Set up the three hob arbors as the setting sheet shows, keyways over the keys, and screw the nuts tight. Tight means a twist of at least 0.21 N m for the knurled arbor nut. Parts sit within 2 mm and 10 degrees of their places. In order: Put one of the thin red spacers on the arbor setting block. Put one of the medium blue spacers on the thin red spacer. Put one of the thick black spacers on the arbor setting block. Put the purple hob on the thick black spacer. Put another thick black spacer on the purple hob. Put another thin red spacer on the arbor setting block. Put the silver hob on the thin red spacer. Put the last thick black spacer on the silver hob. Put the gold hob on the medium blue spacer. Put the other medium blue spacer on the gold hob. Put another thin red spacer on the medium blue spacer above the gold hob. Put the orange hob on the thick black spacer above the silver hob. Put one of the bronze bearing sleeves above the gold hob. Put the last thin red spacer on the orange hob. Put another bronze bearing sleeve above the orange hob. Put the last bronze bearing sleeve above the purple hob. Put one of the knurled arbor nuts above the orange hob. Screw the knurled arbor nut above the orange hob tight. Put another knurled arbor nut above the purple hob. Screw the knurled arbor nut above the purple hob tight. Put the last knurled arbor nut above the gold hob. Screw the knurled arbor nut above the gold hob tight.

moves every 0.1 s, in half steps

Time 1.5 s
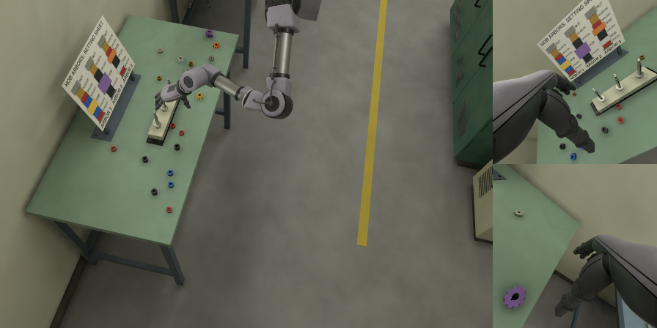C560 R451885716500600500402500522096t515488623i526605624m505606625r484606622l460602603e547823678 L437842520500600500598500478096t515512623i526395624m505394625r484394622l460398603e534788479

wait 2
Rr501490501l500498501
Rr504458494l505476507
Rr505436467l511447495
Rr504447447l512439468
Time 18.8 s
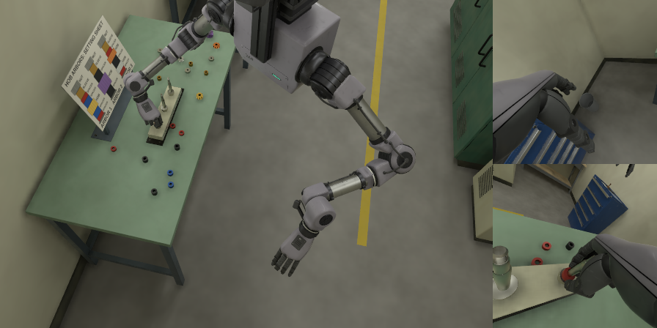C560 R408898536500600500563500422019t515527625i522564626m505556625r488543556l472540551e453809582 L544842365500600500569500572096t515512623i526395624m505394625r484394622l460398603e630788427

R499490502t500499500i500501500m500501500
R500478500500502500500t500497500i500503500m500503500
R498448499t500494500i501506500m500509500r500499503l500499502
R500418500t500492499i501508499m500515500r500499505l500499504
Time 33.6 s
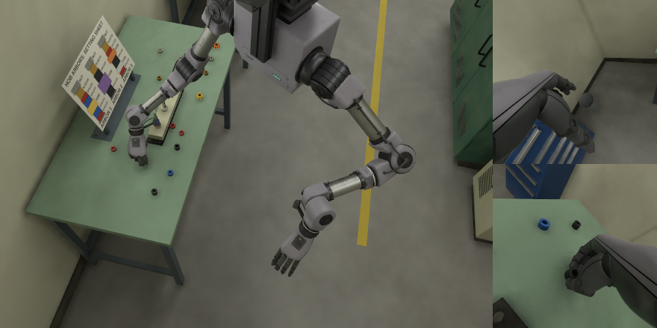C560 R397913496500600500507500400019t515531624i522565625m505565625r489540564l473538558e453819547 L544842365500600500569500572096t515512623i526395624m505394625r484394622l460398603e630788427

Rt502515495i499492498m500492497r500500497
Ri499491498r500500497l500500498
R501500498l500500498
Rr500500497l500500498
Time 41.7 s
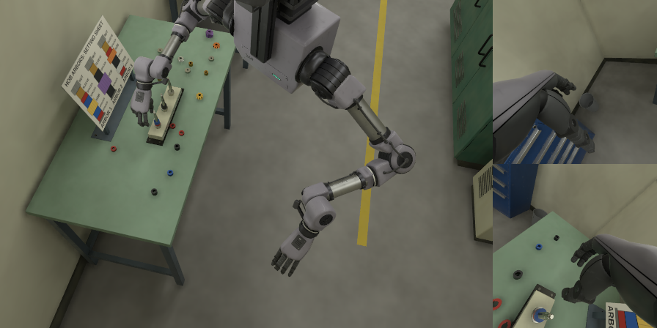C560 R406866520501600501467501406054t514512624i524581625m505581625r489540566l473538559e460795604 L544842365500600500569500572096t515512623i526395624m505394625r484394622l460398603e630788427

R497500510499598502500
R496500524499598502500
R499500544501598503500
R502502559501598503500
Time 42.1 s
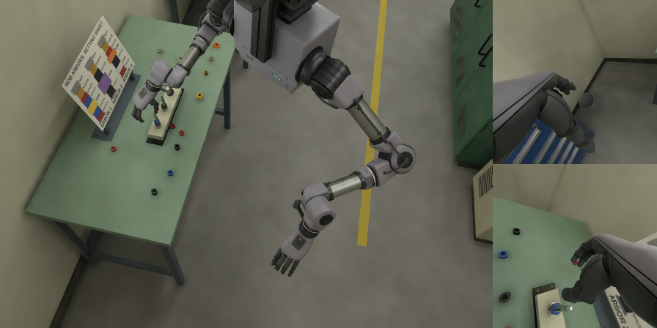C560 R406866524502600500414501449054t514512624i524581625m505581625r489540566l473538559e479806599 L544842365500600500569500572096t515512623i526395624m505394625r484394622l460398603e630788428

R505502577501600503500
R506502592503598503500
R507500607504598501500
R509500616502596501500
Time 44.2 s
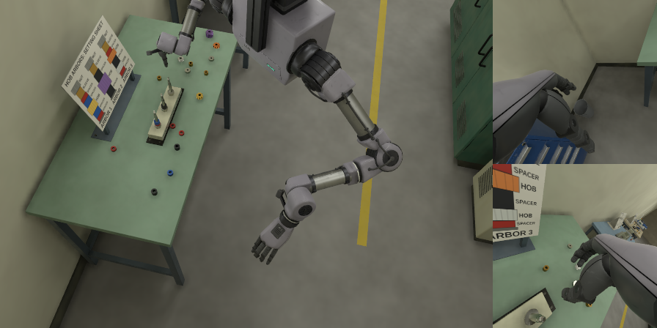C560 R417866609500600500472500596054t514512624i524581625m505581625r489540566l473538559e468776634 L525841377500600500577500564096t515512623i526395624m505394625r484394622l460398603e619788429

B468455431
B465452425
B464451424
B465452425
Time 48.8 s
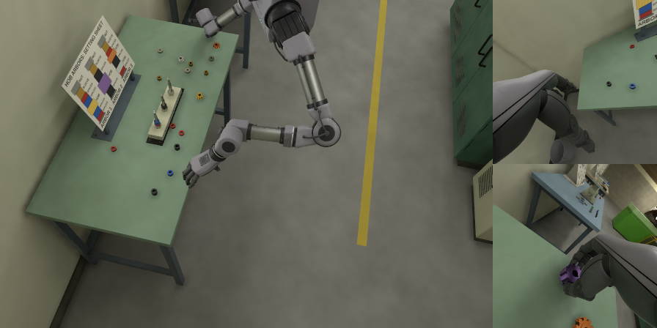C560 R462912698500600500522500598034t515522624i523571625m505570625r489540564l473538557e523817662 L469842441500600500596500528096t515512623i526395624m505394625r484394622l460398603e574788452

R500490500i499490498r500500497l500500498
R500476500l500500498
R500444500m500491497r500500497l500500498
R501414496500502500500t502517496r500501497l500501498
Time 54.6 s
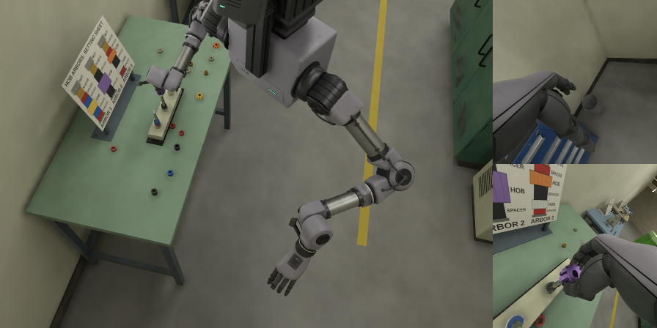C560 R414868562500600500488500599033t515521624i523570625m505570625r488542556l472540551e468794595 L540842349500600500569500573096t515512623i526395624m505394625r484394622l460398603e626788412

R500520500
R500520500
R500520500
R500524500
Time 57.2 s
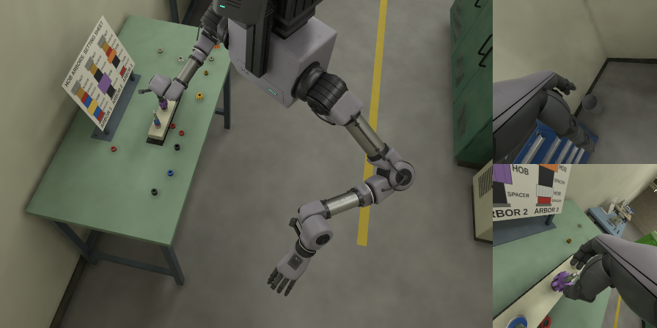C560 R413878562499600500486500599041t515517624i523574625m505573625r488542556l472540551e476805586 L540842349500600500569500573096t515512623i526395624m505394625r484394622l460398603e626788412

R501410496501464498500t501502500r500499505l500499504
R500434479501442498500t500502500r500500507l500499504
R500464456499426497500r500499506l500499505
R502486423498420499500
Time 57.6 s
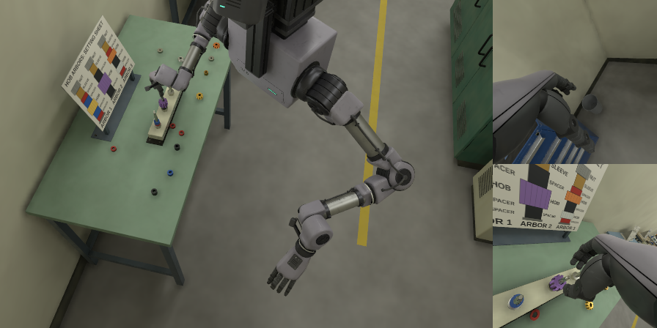C560 R413866556501600500445500584040t515519624i523574625m505574625r489540564l473538557e475794596 L540842349500600500569500573096t515512623i526395624m505394625r484394622l460398603e626788412

R500496397500418500500r500499503l500499503
R499500380499416502500
R499502380499418502500
R498500382499418502500l500500501
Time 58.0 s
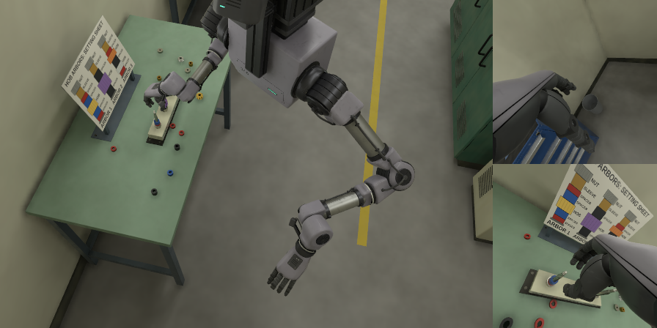C560 R413866532501600501408500539040t515519624i523574625m505574625r489540566l473538559e491807583 L540842349500600500569500573096t515512623i526395624m505394625r484394622l460398603e626788412

R497500379498416499500
R497500377498416499500
R497502377497416501500
R498508375497416501500
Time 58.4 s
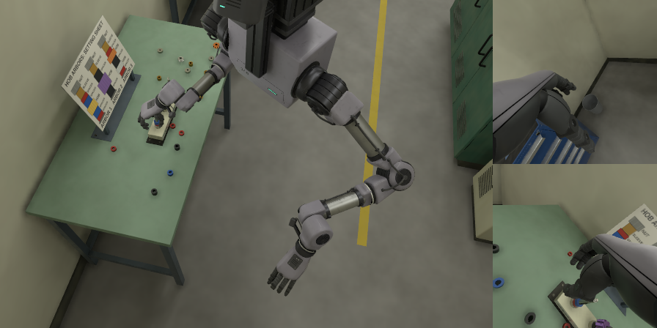C560 R413866507500600501402500480040t515519624i523574625m505574625r489540566l473538560e496816569 L540842349500600500569500573096t515512623i526395624m505394625r484394622l460398603e626788412

R497520379498416499500
R497548379498416499500
R497576377498416499500
R499596378496418499500
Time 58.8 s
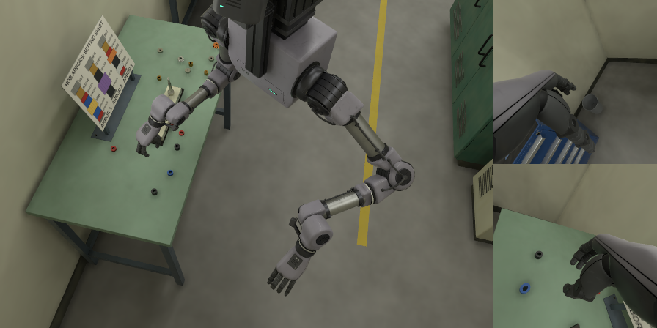C560 R412878482500600501430501428040t515519624i523574625m505574625r489540566l473538560e492823552 L540842349500600500569500573096t515512623i526395624m505394625r484394622l460398603e626788412

R498606375496416499500
R496606381498420499500
R498592394498430499500
R500566422498448499500
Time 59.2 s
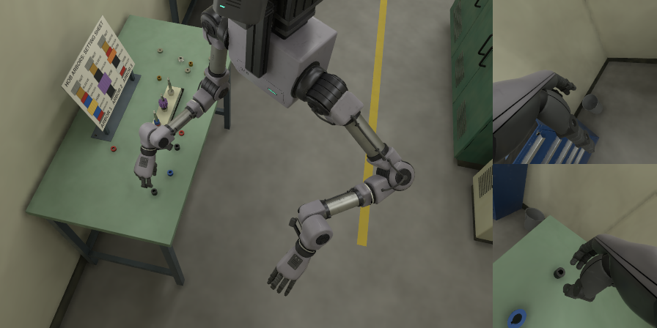C560 R411898459500600501477501403040t515519624i523574625m505574625r489540566l473538560e478826531 L540842349500600500569500573096t515512623i526395624m505394625r484394622l460398603e626788412

R500538456498470499500
R502518482498486499500
hold
hold
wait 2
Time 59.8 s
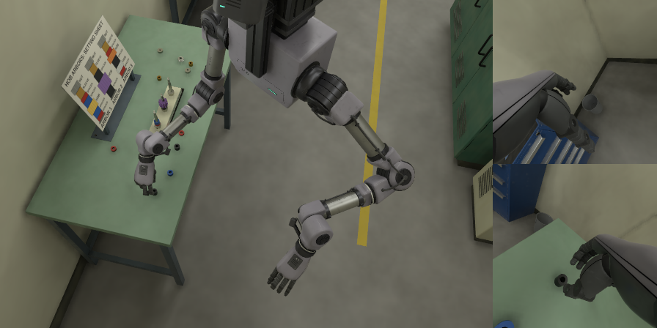C560 R411901456500600500486500401040t515519624i523574625m505574625r489540566l473538560e473826525 L540842349500600500569500573096t515512623i526395624m505394625r484394622l460398603e626788412

R500510500
R500522500t500502500i500498500m500498500
R503540499t500505500i500495500m500495500
R503552497
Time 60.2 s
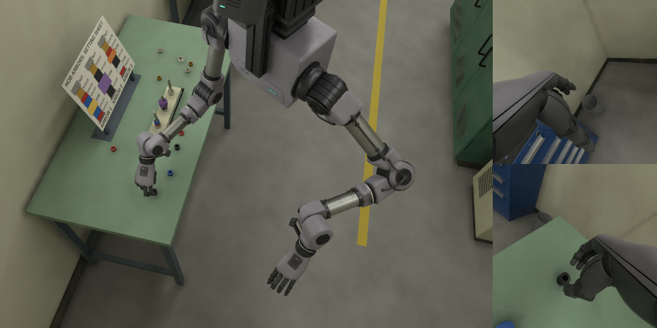C560 R412906456500600500486500401036t515521624i523572625m505572625r489540566l473538560e472826523 L540842349500600500569500573096t515512623i526395624m505394625r484394622l460398603e626788412

R503546499t500504500i500495500m500495500
R501528498t500504500i500495500m500495500
R500514500i500495500m500495500
Rt500504500i500495500m500495500
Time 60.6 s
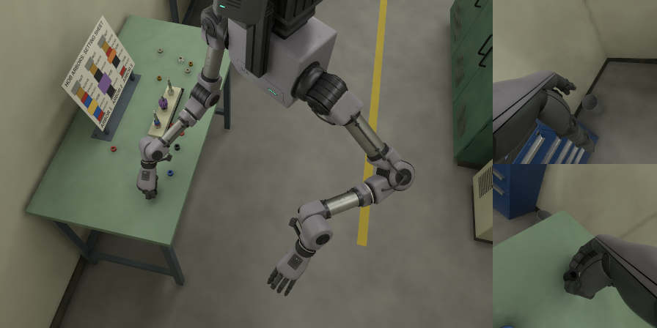C560 R412913455500600500486500401025t515526624i522566625m505566625r489540566l473538560e470825520 L540842349500600500569500573096t515512623i526395624m505394625r484394622l460398603e626788412

R500502500t500504500i500495500m500495500
Rt500504500i500495500m500495500
Rt500502499i500498499m500499499
Rt501509498i500496499m500497498r500500498l500500498
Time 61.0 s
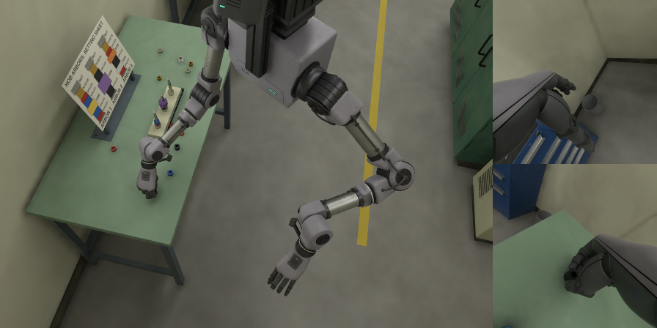C560 R412913455500600500486500401021t515527625i522562626m505562626r489540566l473538560e470825520 L540842349500600500569500573096t515512623i526395624m505394625r484394622l460398603e626788412

Rt501516496i500494498m500494497r500500497
Rt502518495i499492498m500492497l500500497
R500498500i499491497m500491497r500500497
R500490500t502517495r500500497l500500498
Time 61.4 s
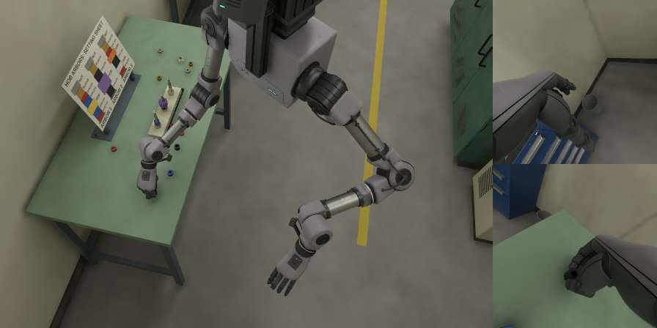C560 R412913455500600500486500401018t515529624i522563625m505562625r489540563l473538557e470825520 L540842349500600500569500573096t515512623i526395624m505394625r484394622l460398603e626788412

R499476502i499490497l500500498
R498444506r500500497l500500498
R494416517500502500500
R488398538500504500500i499491497r500501497l500501498
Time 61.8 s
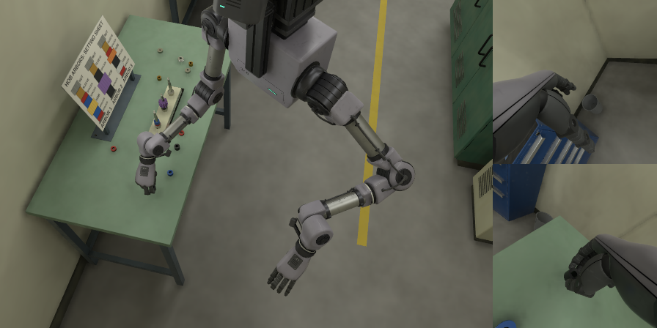C560 R411902457500600500485500401018t515529624i522562625m505562625r489540559l473538555e473826526 L540842349500600500569500573096t515512623i526395624m505394625r484394622l460398603e626788412

R480392561500506500500
R474388576501506498500
R472390579501506498500r500501498l500501498
R472392579501506498500
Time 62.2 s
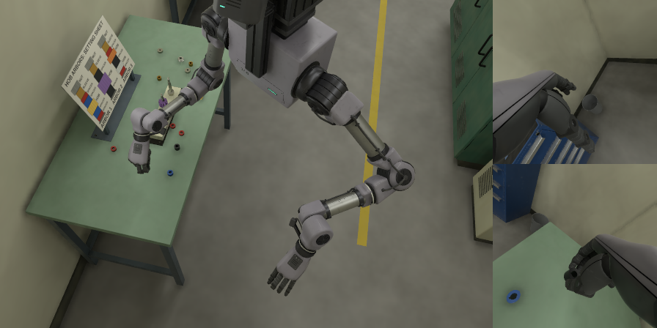C560 R407879471499600500481500402018t515529624i522562625m505562625r488541557l473539553e472824545 L540842349500600500569500573096t515512623i526395624m505394625r484394622l460398603e626788412

R476402574501506498500
R481430553r500502499l500501499
R488458530
R496484511
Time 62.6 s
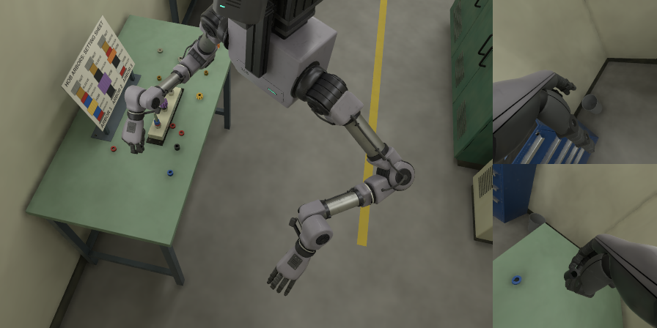C560 R403864482500600500478500402018t515529624i522562625m505562625r488543555l472540551e463816564 L540842349500600500569500573096t515512623i526395624m505394625r484394622l460398603e626788412

hold
R500500500500502500500
hold
hold
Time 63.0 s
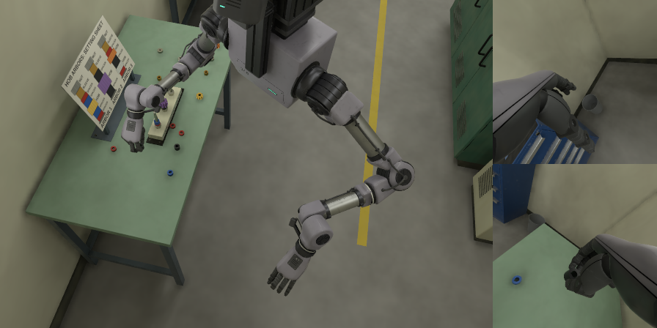C560 R403864483500600500478500403018t515529624i522562625m505562625r488543555l472540551e462816565 L540842349500600500569500573096t515512623i526395624m505394625r484394622l460398603e626788412

B499499500
B496497500
B492495500
B491495500
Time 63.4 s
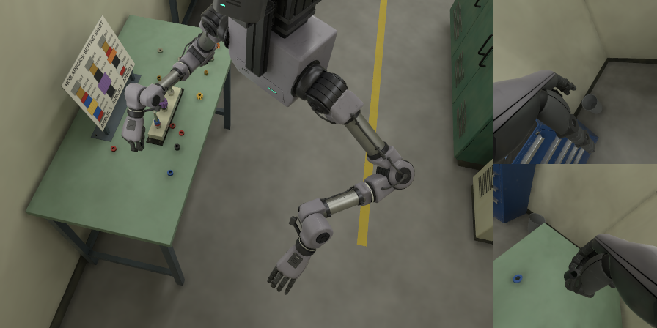C560 R403864484500600500478500403018t515529624i522562625m505562625r488543555l472540551e463816566 L540842351500600500569500573096t515512623i526395624m505394625r484394622l460398603e626788414

B493496497
B489492488
B479484476
B466475463
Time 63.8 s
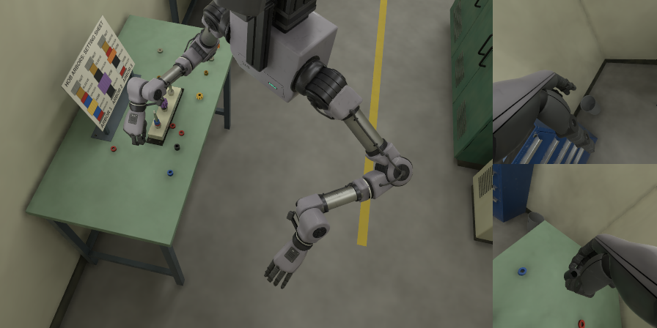C560 R404864494500600500474500403018t515529624i522562625m505562625r488543555l472540551e466816575 L537841357500600500571500570096t515512623i526395624m505394625r484394622l460398603e624788417

B456469453
B451467448
B451467448
B455468451
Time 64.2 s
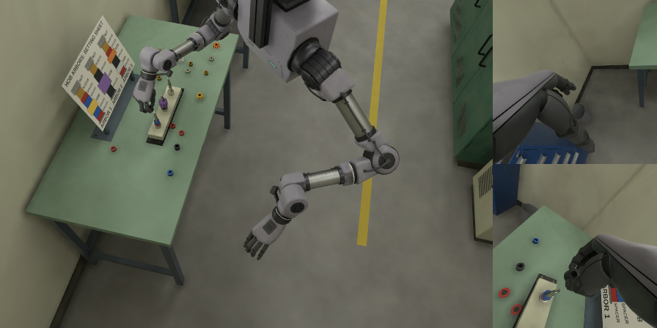C560 R409864537500600500461500408018t515529624i522562625m505562625r488543555l472540551e482816607 L520842382500600500581500559096t515512623i526395624m505394625r484394622l460398603e615788428

B463473460
B473481470
B486490484
hold
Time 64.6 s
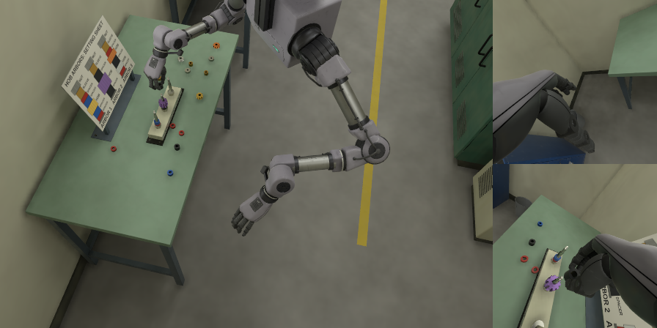C560 R415864564500600500452500412018t515529624i522562625m505562625r488543555l472540551e494816626 L512842399500600500586500552096t515512623i526395624m505394625r484394622l460398603e611788436

hold
hold
hold
hold
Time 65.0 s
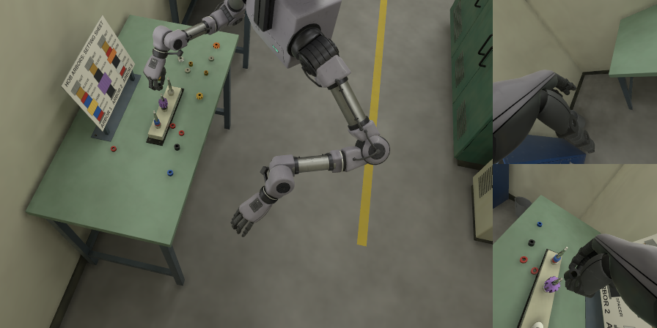C560 R414864562500600500453500412018t515529624i522562625m505562625r488543555l472540551e493816626 L512842397500600500586500552096t515512623i526395624m505394625r484394622l460398603e611788436

R500502500
R499512496
R500520494
R500516494
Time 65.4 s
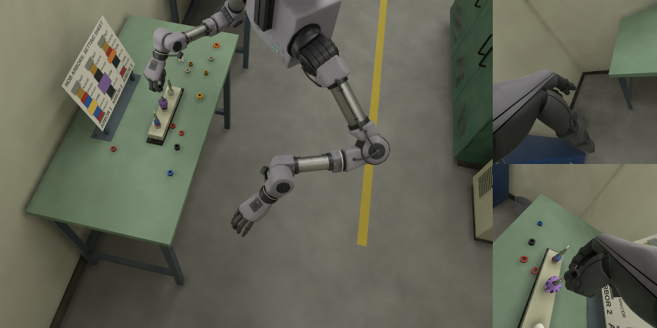C560 R415866561500600500453500412018t515529624i522562625m505562625r488543555l472540551e494817624 L512842397500600500586500552096t515512623i526395624m505394625r484394622l460398603e611788436

hold
hold
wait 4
R499500497
hold
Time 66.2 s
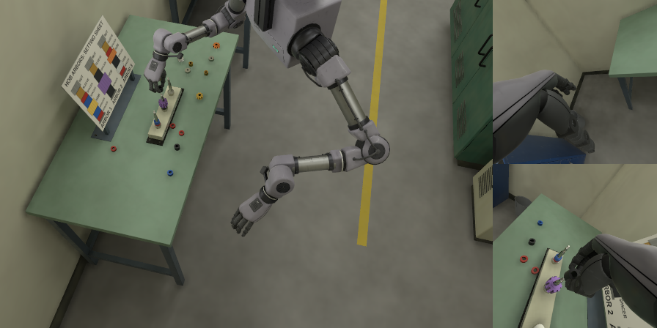C560 R414867561500600500453500412018t515529624i522562625m505562625r488543555l472540551e494817623 L512842398500600500586500552096t515512623i526395624m505394625r484394622l460398603e611788436

hold
hold
R502506501500502500500
R503512499500504500500
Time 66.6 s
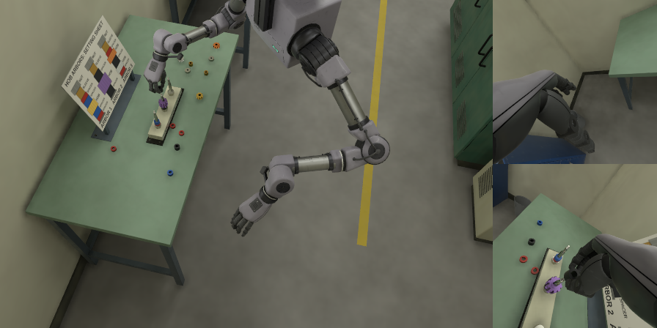C560 R414868561500600500452500412018t515529624i522562625m505562625r488543555l472540551e495818622 L512842398500600500586500552096t515512623i526395624m505394625r484394622l460398603e611788436

R503516499500506500500
R501516498
R500518500
R500518500
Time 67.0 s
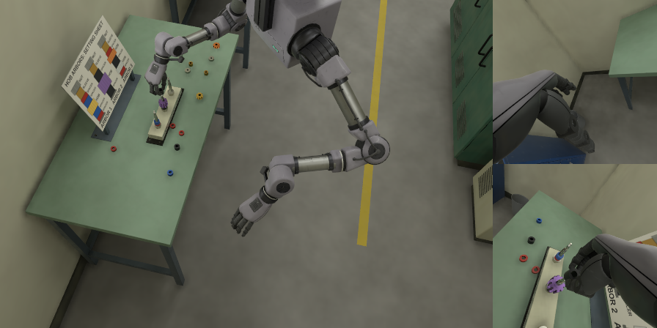C560 R415871561500600500450500413018t515529624i522562625m505562625r488543555l472540551e496819620 L512842398500600500586500552096t515512623i526395624m505394625r484394622l460398603e611788436

R500520500
R500522500500502500500
R500526500
R500530500
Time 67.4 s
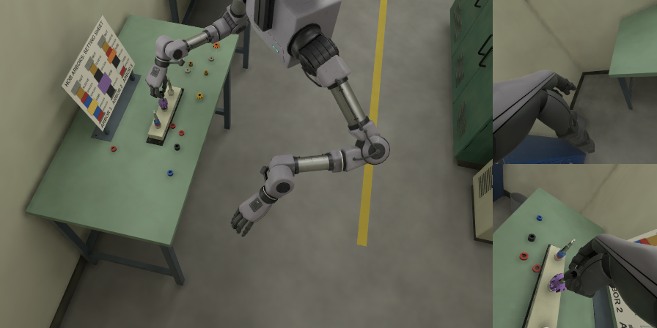C560 R415876561500600500449500414018t515529624i522562625m505562625r488543555l472540551e497820618 L512842398500600500586500552096t515512623i526395624m505394625r484394622l460398603e611788436

R500532500
R500532500
R500530500
R500526500
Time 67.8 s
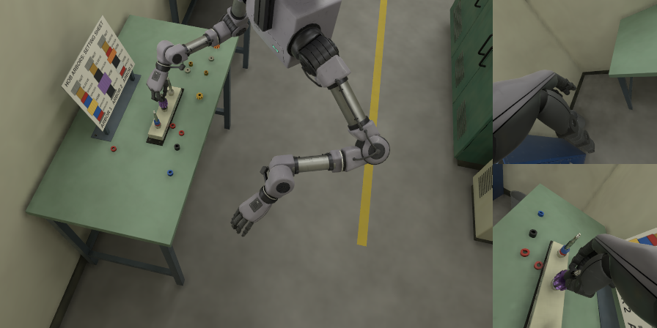C560 R415883561500600500449500414018t515529624i522562625m505562625r488543555l472540551e498821615 L512842398500600500586500552096t515512623i526395624m505394625r484394622l460398603e611788436

R500518500
R500510500
R500506500
hold
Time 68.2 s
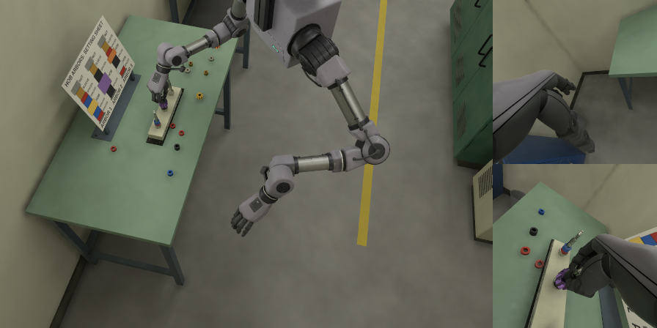C560 R415885561500600500449500414018t515529624i522562625m505562625r488543555l472540551e498821614 L512842398500600500586500552096t515512623i526395624m505394625r484394622l460398603e611788436

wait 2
Rt501509498i500496499m500496498
R500500500500498500500t500499500i500499500m500499500
Ri500501500m500501500
R500496500500500500500
R500488500t500500499i500501500m500501500
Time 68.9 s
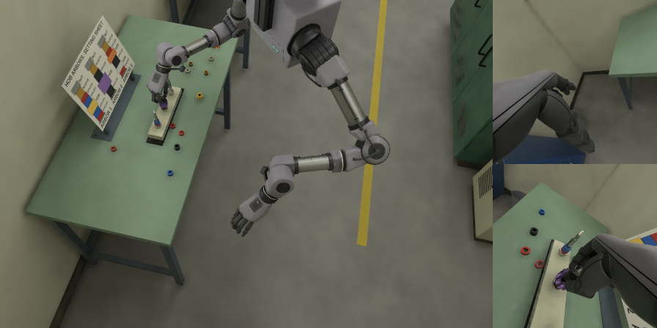C560 R415885561500600500450500414022t515526624i522563625m505563626r488543555l472540551e498821614 L512842398500600500586500552096t515512623i526395624m505394625r484394622l460398603e611788436

R500472500t500499500i500501500m500501500
R500442500t500496500i500505500m500505500
R500418500500498500500t500492500i501509500m500510499r500498505l500499504
R504424495500492500500i501509500r500497506l501498505
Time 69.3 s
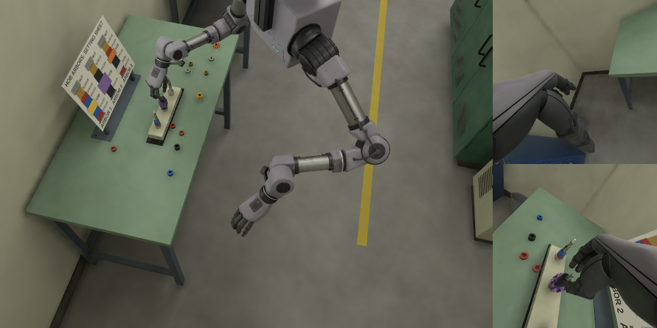C560 R415874561500600500450500413030t515523624i522568625m505568625r488543556l472540552e497820619 L512842398500600500586500552096t515512623i526395624m505394625r484394622l460398603e611788436

R511458485500486500500t500496500m500506500r500499506l501498506
R529514461498478499500r500499506l500499504
R547564439498474499500i500501500r500499505l500499503
R557596426501472498500
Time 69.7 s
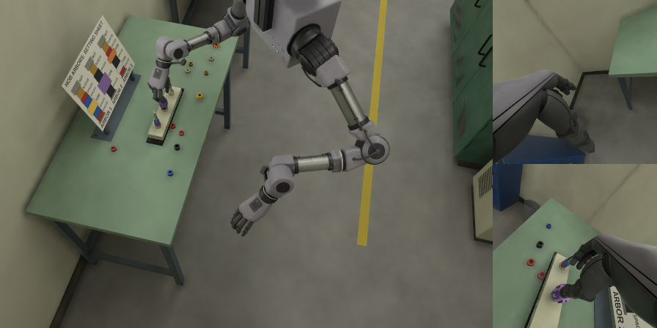C560 R420875554500600500463500407040t514519624i523574626m505574625r489541564l473538558e499822612 L512842398500600500586500552096t515512623i526395624m505394625r484394622l460398603e611788436

R561610421500472500500
R558610424500474500500l500500501
R556604430500474500500
R540574448500482500500
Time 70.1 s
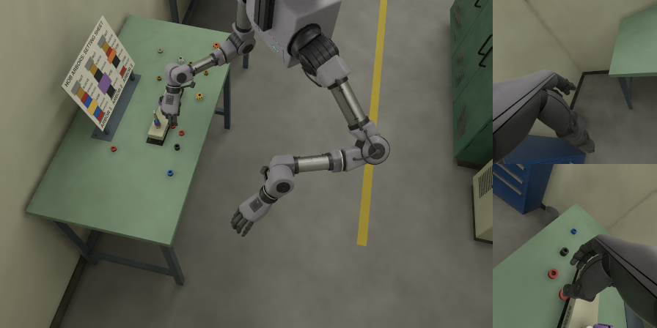C560 R432898538500600500482500402040t514519624i523574626m505574625r489540566l473537559e505826591 L512842398500600500586500552096t515512623i526395624m505394625r484394622l460398603e611788436

R522540471500490500500
R509516490
hold
hold
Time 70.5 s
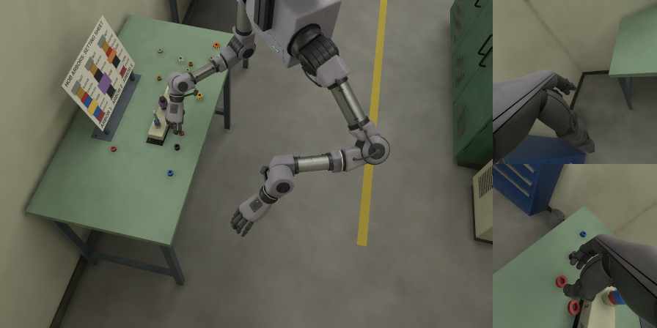C560 R436903534500600500486500401040t514519624i523574626m505574625r489540566l473537559e505827587 L512842398500600500586500552096t515512623i526395624m505394625r484394622l460398603e611788436

hold
hold
R500508500
R499520502t501502500i500498500m500498500
R499540502t501505500i499495500m500495500
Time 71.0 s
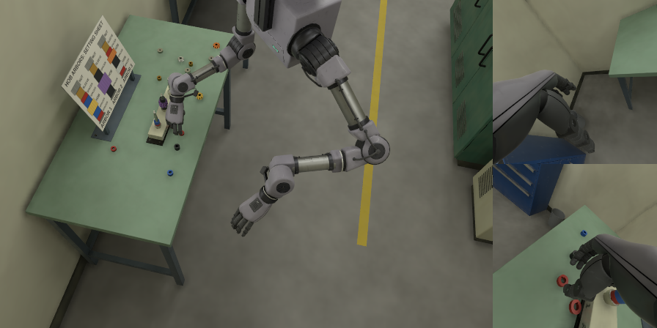C560 R435905534500600500486500401039t515519624i523574626m505574625r489540566l473537559e505827587 L512842398500600500586500552096t515512623i526395624m505394625r484394622l460398603e611788436

R501554503500498500500i499495500m500495500
R502548501t500505500i499494500m500495500
R500530500t500504500i499494500m500495500
R500514500t500504500i499494500m500495500
